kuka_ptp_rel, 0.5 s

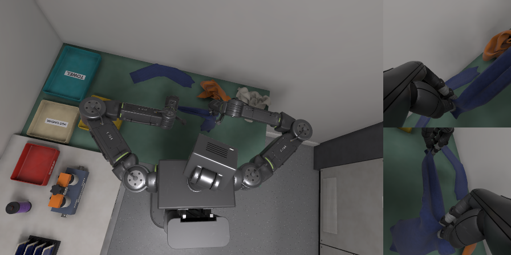R joints 86 58 -83 135 72 -72 42, 403 -123 196, -11 -8 -99, 79 60 -14, 0, tips 12 33 104, 19 41 105, 4 43 106, -11 38 102, -23 39 92. L joints 96 41 -109 136 28 -76 97, 459 64 171, 26 -6 -96, -94 21 -26, 0, tips 10 -34 104, 18 -41 105, 4 -43 106, -11 -38 103, -23 -40 91. Torso joints 714. Base. Camera 6 103 1213, 30 -11 -95, -2 -99 11

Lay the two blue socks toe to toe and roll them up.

; hold
